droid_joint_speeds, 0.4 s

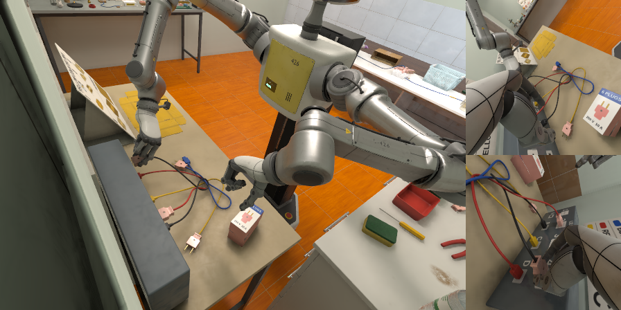R joints 118 32 -133 87 -127 -6 -150, 698 -3 133, 56 0 -83, -1 100 -1, 12, tips 16 34 134, 15 76 135, 7 49 68, -11 47 60. L joints 49 86 -36 118 116 -62 -55, 563 320 224, 27 -1 -96, 1 100 0, 29, tips 13 -19 134, 16 -82 136, 7 -47 80, -11 -44 71. Torso joints 681. Base. Camera 834 571 686, -50 -54 -67, -81 57 14

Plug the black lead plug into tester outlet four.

[0.00, -0.07, -0.07, -0.11, -0.02, -0.09, 0.08, 1.00, -0.004, 0.000, 0.001, 0.000, 0.000, 0.000, 0.000, 0.000, 0.000, 0.000, 0.000, 0.000, 0.00, 0.00, 0.00, -0.01, 0.00, 0.00, 0.00, 0.71, 0.000, 0.000, 0.000, 0.000, 0.000, 0.000, 0.000, 0.000, 0.000, 0.000, 0.000, 0.000, 0.000, 0.000, 0.000, 0.000]
